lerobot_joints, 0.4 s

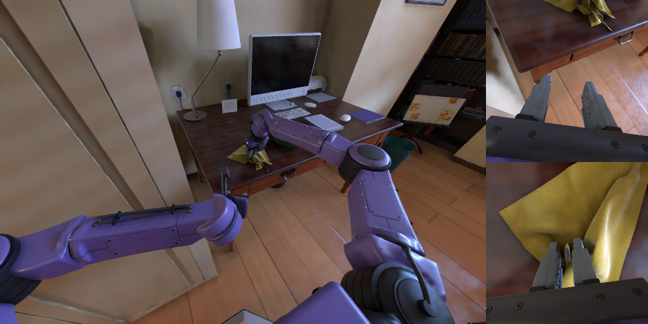R joints 101 52 79 75 67 83 -7, 661 -350 31, 34 4 -94, 11 -99 0, 19. L joints 96 8 89 114 21 86 54, 430 -165 78, 62 -45 -64, -59 -81 0, 44. Torso joints 538. Camera 126 -38 504, 68 -34 -65, -45 -89 0
{"right_j1.pos": 100.8, "right_j2.pos": 51.9, "right_j3.pos": 79.3, "right_j4.pos": 74.8, "right_j5.pos": 67.1, "right_j6.pos": 83.5, "right_j7.pos": -7.2, "right_grip.pos": 20, "left_j1.pos": 95.8, "left_j2.pos": 8.5, "left_j3.pos": 89.0, "left_j4.pos": 113.9, "left_j5.pos": 20.9, "left_j6.pos": 86.2, "left_j7.pos": 53.5, "left_grip.pos": 47, "t1.pos": 538.2}

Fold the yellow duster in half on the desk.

{"right_j1.pos": 100.2, "right_j2.pos": 54.2, "right_j3.pos": 79.1, "right_j4.pos": 78.0, "right_j5.pos": 66.7, "right_j6.pos": 82.5, "right_j7.pos": -5.6, "right_grip.pos": 20, "left_j1.pos": 95.8, "left_j2.pos": 8.5, "left_j3.pos": 88.9, "left_j4.pos": 113.9, "left_j5.pos": 20.9, "left_j6.pos": 86.2, "left_j7.pos": 53.5, "left_grip.pos": 47, "t1.pos": 538.2}
